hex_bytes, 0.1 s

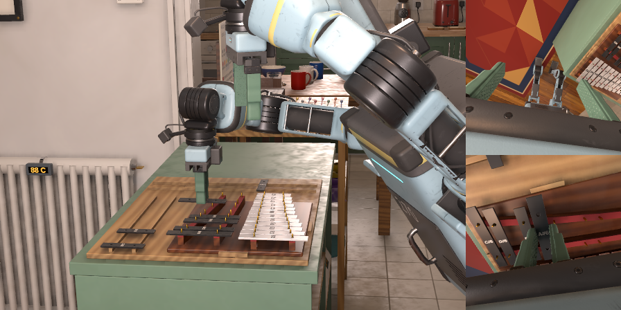R -82 511 1636, -1 100 0, 16 0 99, 19. L 16 234 1240, 0 100 0, -15 0 99, 110. Base. Camera 600, -1 25 97, 100 3 0

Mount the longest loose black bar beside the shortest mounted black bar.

79B844846800800800FFD800800800800800800000800800800
